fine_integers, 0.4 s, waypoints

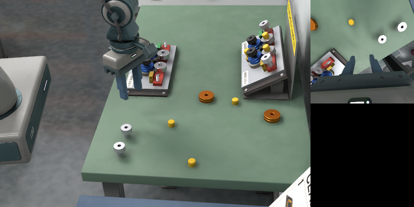R 411 20 86, 1 1 -100, -66 -75 -1, 40. Base. Camera 502 -984 790, -3 80 -60, 100 -2 -7
41124,2024,8595,-29283,11034,-77,4003,0,0,0

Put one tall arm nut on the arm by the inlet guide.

39608,-5799,6143,-31224,2521,-171,4003,-7,2,5
